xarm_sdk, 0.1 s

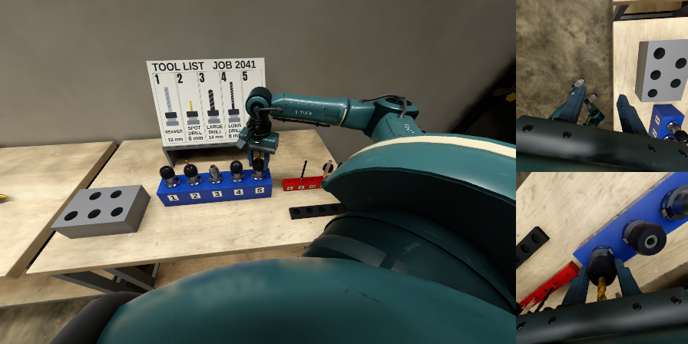R 412 -325 942, 0 1 -100, 85 52 0, 41. L 493 266 1052, 0 0 -100, 64 -77 0, 50. Base. Head -40 46. Camera 91 -52 1337, 53 -45 -72, -64 -76 0
right.set_servo_cartesian([412.4, -325.2, 941.6, 179.7, -0.2, 121.6])
right.set_gripper_position(313)
left.set_servo_cartesian([492.9, 266.4, 1052.1, -180.0, -0.1, 40.0])
left.set_gripper_position(385)
base.move(0.0, 0.0, 0.0)
head.move(-40.1, 45.7)

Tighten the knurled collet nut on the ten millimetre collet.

right.set_servo_cartesian([412.3, -326.6, 941.6, 180.2, 0.0, 96.1])
right.set_gripper_position(277)
left.set_servo_cartesian([492.8, 266.1, 1052.2, -180.1, -0.2, 40.0])
